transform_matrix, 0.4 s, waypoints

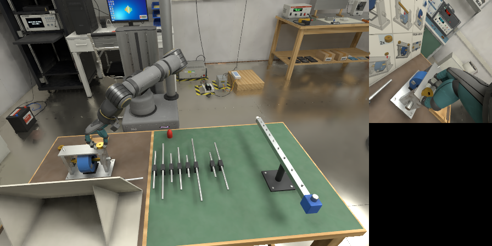R 448 -110 135, 1 0 -100, -3 -100 0, 20, tips 14 23 104, 19 54 105, 4 57 105. Base. Camera 1022 160 637, -80 5 -60, 8 100 -2
matrix: 1.000 -0.030 0.008 0.448 -0.030 -1.000 0.001 -0.110 0.008 -0.001 -1.000 0.135; gripper: 0.020; thumb: 0.014 0.023 0.104; index: 0.019 0.054 0.105; middle: 0.004 0.057 0.105
base: 0.000 0.000 0.000

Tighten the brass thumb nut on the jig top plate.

matrix: 0.898 -0.439 -0.003 0.446 -0.439 -0.898 0.001 -0.110 -0.003 0.000 -1.000 0.134; gripper: 0.022; thumb: 0.014 0.022 0.104; index: 0.019 0.055 0.105; middle: 0.004 0.058 0.105
